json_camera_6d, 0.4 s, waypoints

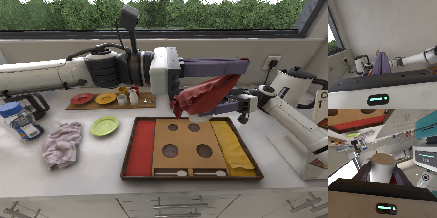R 101 -3 404, -97 17 -20, 24 25 -94, 76. L 144 -83 250, 100 -2 -2, 0 63 -78, 2. Base. Head -3 39. Camera 466, 0 -78 -63
{"right": {"position": [0.101, -0.003, 0.404], "rotation": [0.104, 0.953, 0.285, 0.237, 0.255, -0.937], "gripper": 0.076}, "left": {"position": [0.144, -0.083, 0.250], "rotation": [-0.025, -0.778, -0.628, -0.003, 0.628, -0.778], "gripper": 0.002}, "base": [0.000, 0.000, 0.000], "head": [-0.053, 0.680]}

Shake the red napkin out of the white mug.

{"right": {"position": [0.100, -0.001, 0.404], "rotation": [0.134, 0.960, 0.247, 0.211, 0.215, -0.953], "gripper": 0.065}, "left": {"position": [0.143, -0.079, 0.250], "rotation": [-0.045, -0.776, -0.630, -0.041, 0.631, -0.774], "gripper": 0.001}, "base": [0.000, 0.000, 0.000], "head": [-0.054, 0.680]}
